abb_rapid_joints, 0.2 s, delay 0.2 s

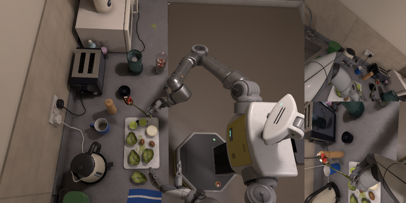R joints 29 58 -23 133 -135 79 -1, 554 -175 1078, 71 66 -24, 18 -50 -85, 0, tips 17 42 134, 26 55 136, 7 55 135, -11 47 60. L joints 75 94 -48 137 -103 42 -49, 478 125 1302, 20 -89 -40, -92 -31 22, 104, tips 9 10 133, 25 -111 135, 6 -113 135, -11 -113 131. Torso joints 790. Camera 564 184 2219, -3 -35 -94, -100 -2 4
T_ROB_R: MoveAbsJ [29.3,58.1,-22.6,133.4,-134.6,79.1,-1.1], vmax, fine, tool0;
T_ROB_R: g_MoveTo 0.0;
T_ROB_R: Set_thumb [17.2,41.8,133.6];
T_ROB_R: Set_index [26.2,55.4,135.8];
T_ROB_R: Set_middle [7.1,55.0,134.7];
T_ROB_R: Set_ring [-11.2,46.8,60.3];
T_ROB_L: MoveAbsJ [75.0,93.5,-48.4,137.3,-103.5,42.4,-49.3], vmax, fine, tool0;
T_ROB_L: g_MoveTo 103.7;
T_ROB_L: Set_thumb [8.7,10.2,132.9];
T_ROB_L: Set_index [24.9,-111.4,135.2];
T_ROB_L: Set_middle [6.4,-112.7,135.5];
T_ROB_L: Set_ring [-11.2,-112.9,131.3];
Set_torso [789.6];

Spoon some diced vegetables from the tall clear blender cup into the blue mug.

T_ROB_R: MoveAbsJ [36.4,47.8,-29.0,124.9,-141.6,83.2,0.2], vmax, fine, tool0;
T_ROB_R: g_MoveTo 0.5;
T_ROB_R: Set_thumb [10.1,60.6,125.5];
T_ROB_R: Set_index [22.5,43.0,130.7];
T_ROB_R: Set_middle [6.5,49.6,131.8];
T_ROB_R: Set_ring [-10.6,46.9,60.1];
T_ROB_L: MoveAbsJ [75.0,93.6,-48.4,137.3,-103.5,42.3,-49.3], vmax, fine, tool0;
T_ROB_L: Set_thumb [9.0,10.3,133.4];
T_ROB_L: Set_index [24.7,-111.9,134.6];
T_ROB_L: Set_middle [6.4,-112.5,135.6];
T_ROB_L: Set_ring [-11.1,-112.0,131.2];
